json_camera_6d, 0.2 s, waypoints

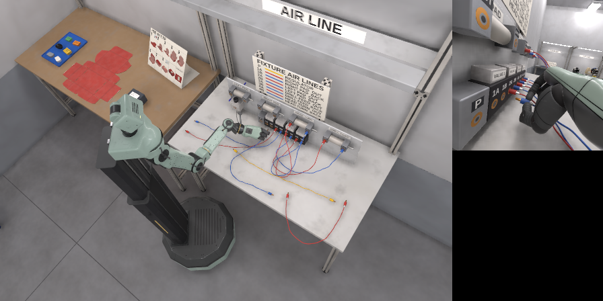R 261 -106 2202, 74 21 64, 61 20 -77, 0, tips 23 42 129, 25 67 131, 8 54 76, -13 51 68. Base. Camera 1925, -15 -49 -86
{"arm": {"position": [0.261, -0.106, 2.202], "rotation": [0.285, -0.958, -0.023, 0.607, 0.199, -0.770], "gripper": 0.000, "thumb": [0.023, 0.042, 0.129], "index": [0.025, 0.067, 0.131], "middle": [0.008, 0.054, 0.076], "ring": [-0.013, 0.051, 0.068]}, "base": [0.000, 0.000, 0.000]}

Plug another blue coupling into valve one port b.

{"arm": {"position": [0.272, -0.119, 2.210], "rotation": [0.291, -0.956, -0.023, 0.607, 0.203, -0.769], "gripper": 0.000, "thumb": [0.024, 0.053, 0.123], "index": [0.027, 0.057, 0.124], "middle": [0.008, 0.054, 0.076], "ring": [-0.013, 0.051, 0.068]}, "base": [0.000, 0.000, -0.001]}
